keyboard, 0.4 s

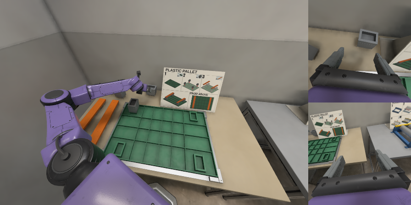R 532 364 -142, 16 39 91, 99 -5 -16, 94. L -77 497 621, 17 73 66, 97 0 -24, 91. Base. Head 34 46. Camera 620, 0 72 70, 100 0 0

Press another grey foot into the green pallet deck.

L> d32 r1 w45 i1 e2 z3
